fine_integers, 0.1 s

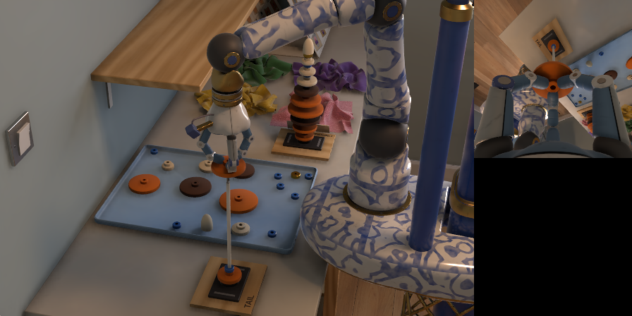R 340 257 338, 0 0 -100, 50 -87 0, 16, tips 0 -16 131, 14 8 132, -14 8 131. Base. Camera -99 1492 1184, 27 -80 -54, -95 -32 -1
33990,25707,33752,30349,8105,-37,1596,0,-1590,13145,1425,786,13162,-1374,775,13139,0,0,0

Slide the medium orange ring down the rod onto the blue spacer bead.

34214,25707,33129,30354,8100,-30,141,0,-1000,12773,511,212,12475,-494,304,12567,16,0,1
